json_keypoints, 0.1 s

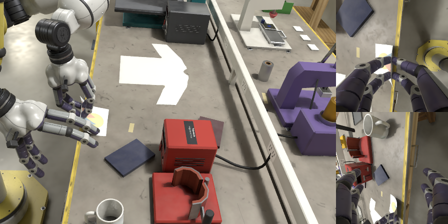R 684 -2 1000, 51 39 -77, -61 -47 -64, 202, tips 29 -117 235, 29 117 235, -29 117 235, -29 -117 235. L 535 221 962, 17 14 -98, -74 -63 -22, 0, tips 30 7 234, 29 -11 235, -29 -11 235, -29 8 234. Camera 1296 -501 1842, -35 68 -64, 83 54 12
{"right": {"points": [622.7, -49.2, 1092.2, 751.4, 49.3, 1071.7, 616.7, -53.8, 929.0], "thumb": [29.5, -116.8, 234.6], "index": [29.5, 116.6, 234.6], "middle": [-29.5, 116.6, 234.6], "ring": [-29.5, -116.7, 234.6]}, "left": {"points": [514.6, 204.0, 1079.0, 527.3, 214.6, 959.7, 542.2, 227.2, 964.1], "thumb": [29.6, 7.1, 234.0], "index": [29.5, -10.9, 235.5], "middle": [-29.5, -10.7, 235.0], "ring": [-29.5, 8.3, 234.2]}}

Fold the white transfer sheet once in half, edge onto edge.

{"right": {"points": [622.9, -49.4, 1092.4, 751.6, 49.1, 1071.6, 616.7, -54.2, 929.2], "thumb": [29.5, -116.6, 234.7], "index": [29.5, 116.3, 234.7], "middle": [-29.5, 116.3, 234.7], "ring": [-29.5, -116.3, 234.7]}, "left": {"points": [520.3, 208.4, 1081.9, 528.4, 215.9, 961.9, 543.9, 228.9, 965.6], "thumb": [29.4, -17.0, 221.4], "index": [29.5, 27.0, 215.1], "middle": [-29.5, 26.0, 215.7], "ring": [-29.5, -25.7, 215.1]}}
